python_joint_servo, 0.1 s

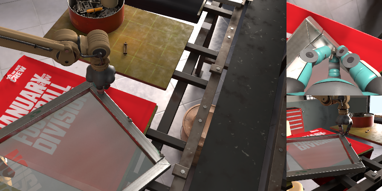R joints 13 62 118 0 90 41, 731 -159 56, 0 0 -100, 59 -81 0, 14, tips 0 -18 120, 14 8 122, -15 9 123. Torso joints 228. Camera 542 -850 1001, 27 52 -81, 92 -39 6
arm.servo_j([0.222, 1.078, 2.055, -0.002, 1.567, 0.721])
arm.gripper.move(0.014)
arm.move_thumb(0.000, -0.018, 0.120)
arm.move_index(0.014, 0.008, 0.122)
arm.move_middle(-0.015, 0.009, 0.123)
torso.move(0.228)

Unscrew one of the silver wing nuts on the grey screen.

arm.servo_j([0.222, 1.078, 2.057, 0.000, 1.567, 0.242])
arm.gripper.move(0.012)
arm.move_index(0.015, 0.009, 0.122)
arm.move_middle(-0.014, 0.009, 0.123)
